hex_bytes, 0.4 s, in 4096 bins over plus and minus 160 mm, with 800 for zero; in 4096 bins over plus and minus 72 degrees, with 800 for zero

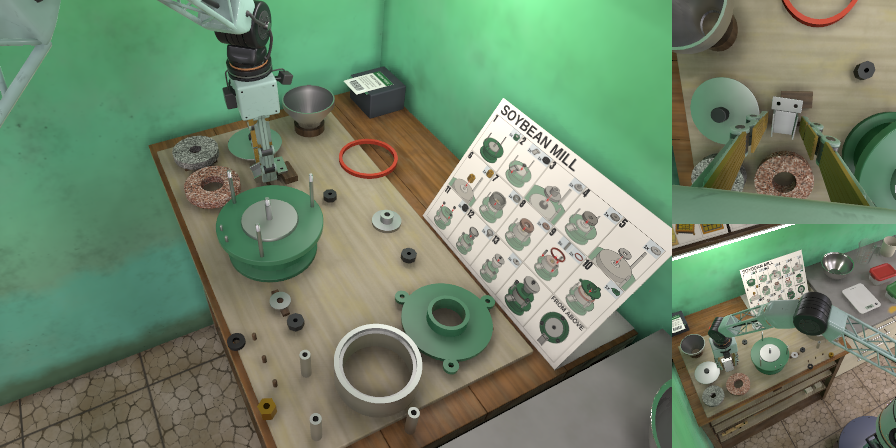R -166 784 961, 2 100 1, 33 0 -94, 64. Base. Camera 835, 0 72 70, 100 0 0

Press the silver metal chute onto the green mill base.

8008017FB800800800D1D800800800
